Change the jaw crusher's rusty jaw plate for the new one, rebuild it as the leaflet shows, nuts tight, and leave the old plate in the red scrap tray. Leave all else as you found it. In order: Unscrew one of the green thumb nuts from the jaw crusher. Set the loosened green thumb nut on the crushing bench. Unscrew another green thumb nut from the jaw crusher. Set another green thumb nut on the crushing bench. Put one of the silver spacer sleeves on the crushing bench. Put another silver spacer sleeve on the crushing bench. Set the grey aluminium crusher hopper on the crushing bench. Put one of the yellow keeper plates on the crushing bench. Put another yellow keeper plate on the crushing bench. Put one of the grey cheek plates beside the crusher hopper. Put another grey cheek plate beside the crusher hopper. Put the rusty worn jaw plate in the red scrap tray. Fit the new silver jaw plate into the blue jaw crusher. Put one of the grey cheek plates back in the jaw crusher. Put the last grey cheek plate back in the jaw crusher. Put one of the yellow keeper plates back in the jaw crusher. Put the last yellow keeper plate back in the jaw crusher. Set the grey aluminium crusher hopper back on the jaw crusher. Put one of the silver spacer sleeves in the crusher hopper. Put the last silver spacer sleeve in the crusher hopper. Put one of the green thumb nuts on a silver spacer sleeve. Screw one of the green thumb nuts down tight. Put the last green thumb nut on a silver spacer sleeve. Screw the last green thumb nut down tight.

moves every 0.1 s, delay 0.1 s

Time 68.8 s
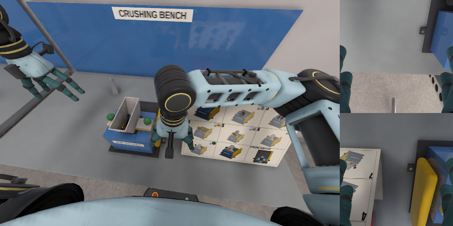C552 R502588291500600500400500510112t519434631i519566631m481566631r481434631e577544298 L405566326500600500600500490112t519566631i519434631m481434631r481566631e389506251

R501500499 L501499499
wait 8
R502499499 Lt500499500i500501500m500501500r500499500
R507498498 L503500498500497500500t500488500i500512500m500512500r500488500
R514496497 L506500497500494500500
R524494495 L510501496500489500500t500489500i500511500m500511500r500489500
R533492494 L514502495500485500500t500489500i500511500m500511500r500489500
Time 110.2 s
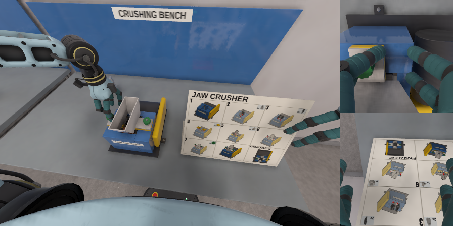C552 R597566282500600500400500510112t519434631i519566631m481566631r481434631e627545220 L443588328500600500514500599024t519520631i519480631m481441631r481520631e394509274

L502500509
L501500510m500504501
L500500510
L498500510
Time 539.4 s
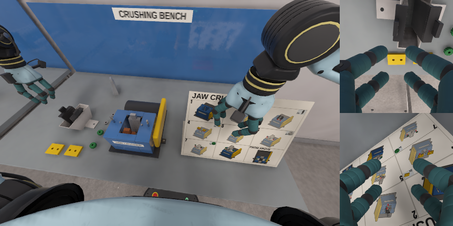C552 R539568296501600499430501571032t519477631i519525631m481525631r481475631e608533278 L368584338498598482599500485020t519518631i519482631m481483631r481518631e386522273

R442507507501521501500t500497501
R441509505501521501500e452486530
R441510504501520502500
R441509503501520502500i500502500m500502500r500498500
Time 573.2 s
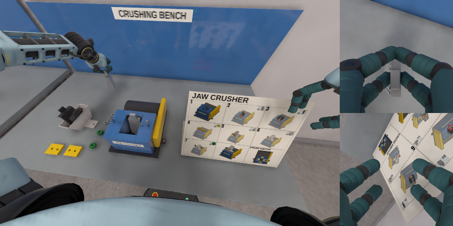C552 R589556294501600500459501591037t519474631i519526631m481526631r481474631e627536237 L412584396490577563599500517000t518504628i519495630m481488630r481509631e398520287

L514464470499519500500e474502472
L515465470499519500500
L515467471500519500500
L515469471500519500500
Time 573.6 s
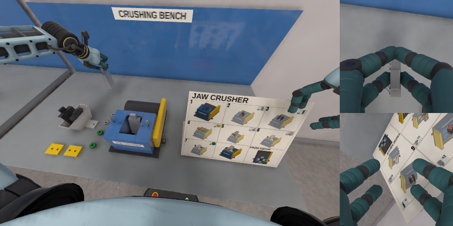C552 R589556294501600500459501591037t519474631i519526631m481526631r481474631e627536237 L417574387503577564600500495000t518504628i519495630m481488630r481509631e389521278

L516471472500518500500
L517473471499518500500
L519475471499519500500
L519478471499519500500
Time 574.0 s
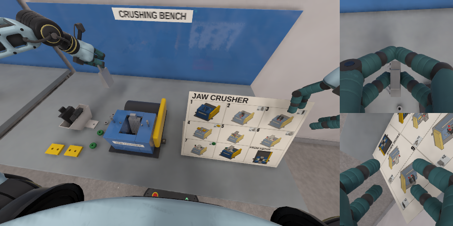C552 R589556294501600500459501591037t519474631i519526631m481526631r481474631e627536237 L422566378516577562597500475000t518504628i519495630m481488630r481509631e384524271

L518481472500519500500
L518484472500519500500
L519486473500519500500
L520488473499519500500
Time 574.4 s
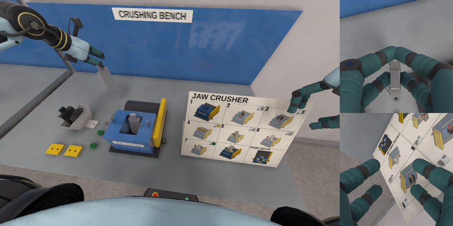C552 R589556294501600500459501591037t519474631i519526631m481526631r481474631e627536237 L428561369529577557589500455000t518504628i519495630m481488630r481509631e381528267

L521490472499519500500
L522490471499519500500
L522490469500519500500
L522490468500519500500
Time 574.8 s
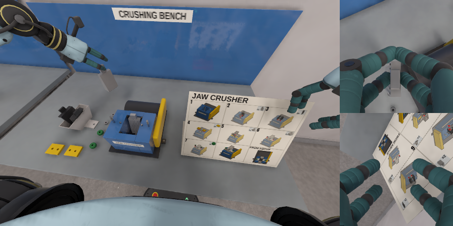C552 R589556294501600500459501591037t519474631i519526631m481526631r481474631e626536237 L435559360540577550578500437000t518504628i519495630m481488630r481509631e379530264

L523489468500519500500
L522489469499519500500
L522489469499519500500
L521490469499519500500
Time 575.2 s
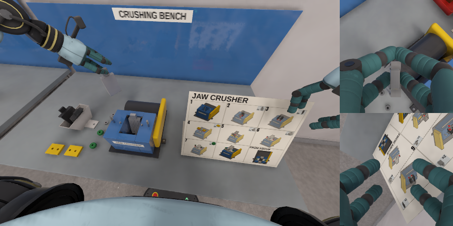C552 R589556294501600500459501591037t519474631i519526631m481526631r481474631e626536237 L442556350550577540563500422000t518504628i519495630m481488630r481509631e378532263

L521491469500518500500
L520493469500518500500
L519494468500519500500
L518494465500519500500
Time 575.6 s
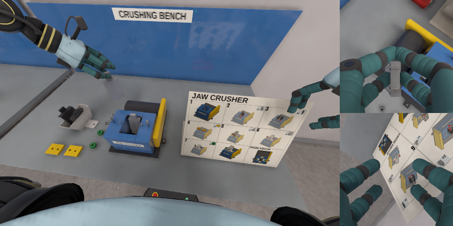C552 R589556294501600500459501591037t519474631i519526631m481526631r481474631e626536237 L449555340557577529545500411000t518504628i519495630m481488630r481509631e378533262

L518494463499519500500
L517494461499519500500
L516496461499519500500
L515497461500519500500
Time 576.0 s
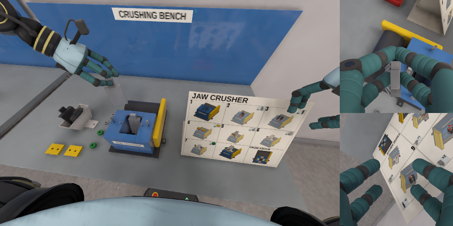C552 R589556294501600500459501591037t519474631i519526631m481526631r481474631e626536237 L455554329562577516526500403000t518504628i519495630m481488630r481509631e377535261

L515499462500519500500
L515499463500519500500
L514500465499519500500
L512505468499517500500
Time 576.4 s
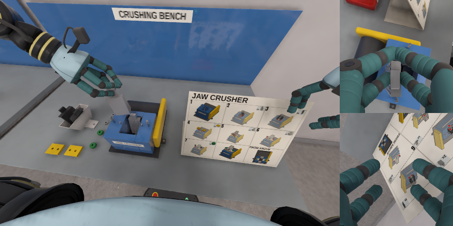C552 R589556294501600500459501591037t519474631i519526631m481526631r481474631e626536237 L460555316564577503505500400000t518504628i519495630m481488630r481509631e376536260

L509513473499515500500
L506519482500511500500
L503522491500507500500
L500519496
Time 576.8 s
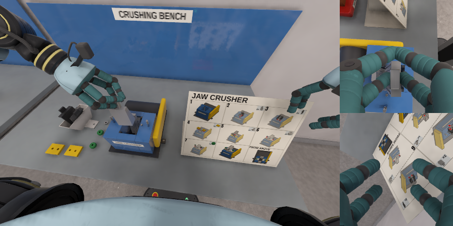C552 R589556294501600500459501591037t519474631i519526631m481526631r481474631e626536237 L463560308563577493489500401000t518504628i519495630m481488630r481509631e376538260

L499514498500502500500
L499507498
hold
hold
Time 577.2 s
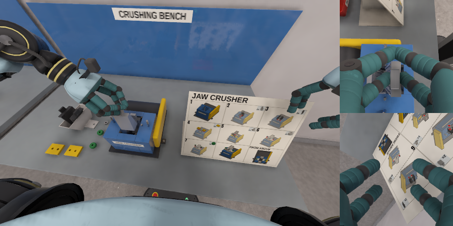C552 R589556294501600500459501591037t519474631i519526631m481526631r481474631e626536237 L463565308564577491486500401000t518504628i519495630m481488630r481509631e375540259

hold
hold
hold
hold
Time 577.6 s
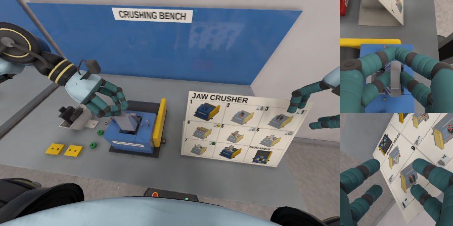C552 R589556294501600500459501591037t519474631i519526631m481526631r481474631e626536237 L463566308564577491486499401000t518504628i519495630m481488630r481509631e375540259

L499497498
L498498497
L498499495500501501500
L498499494
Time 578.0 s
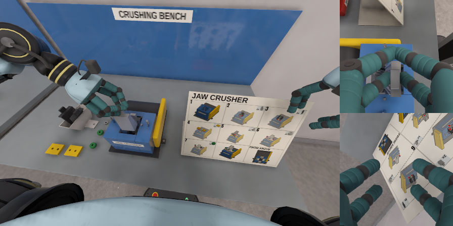C552 R589556294501600500459501591037t519474631i519526631m481526631r481474631e626536237 L462566308564577491486499401000t518504628i519495630m481488630r481509631e375541259

L498499493
L499500494
L499502496
L499502498
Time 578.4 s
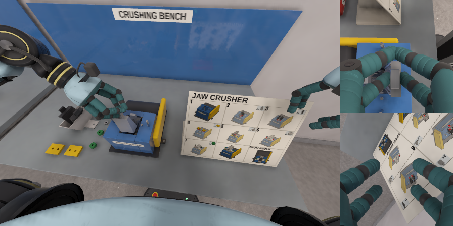C552 R589556294501600500459501591037t519474631i519526631m481526631r481474631e626536237 L462567306563577490485499401000t518504628i519495630m481488630r481509631e375543258

L499502498
L499502498
L499502498
L499502498
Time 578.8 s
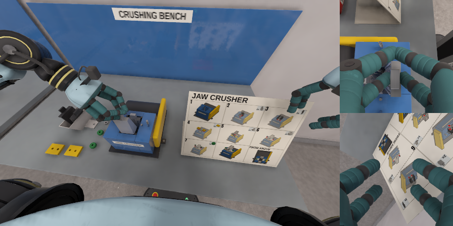C552 R589556294501600500459501591037t519474631i519526631m481526631r481474631e626536237 L462569306563577490485499401000t518504628i519495630m481488630r481509631e375544258

L499503499
L500503499
L500503499
L500502499
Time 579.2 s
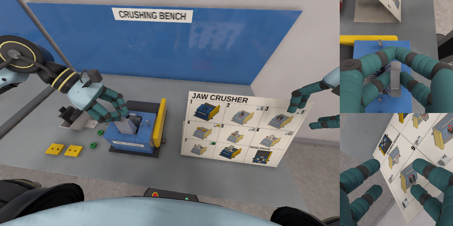C552 R589556294501600500459501591037t519474631i519526631m481526631r481474631e626536237 L462571306563577490485499401000t518504628i519495630m481488630r481509631e375544258

L499502498
L499502498
L499502498
L500501498
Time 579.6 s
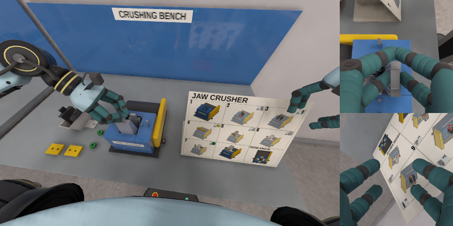C552 R589556294501600500459501591037t519474631i519526631m481526631r481474631e626536237 L462572306563577490485499401000t518504628i519495630m481488630r481509631e375545257

hold
hold
L499497499
hold
hold
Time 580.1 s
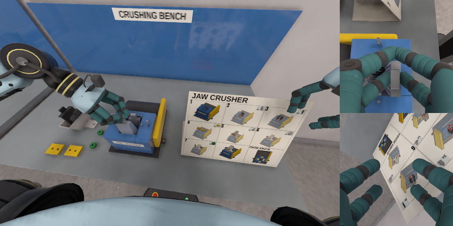C552 R589556294501600500459501591037t519474631i519526631m481526631r481474631e626536237 L462573306563577490485499401000t518504628i519495630m481488630r481509631e374546257

L500499498
L500501498
L500505497
L500509497
L499512497
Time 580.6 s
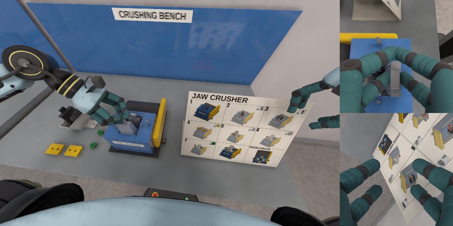C552 R589556294501600500459501591037t519474631i519526631m481526631r481474631e626536237 L462575306563577490485499401000t518504628i519495630m481488630r481509631e374547257

L499513497
L499512497
L500512497
L499513498
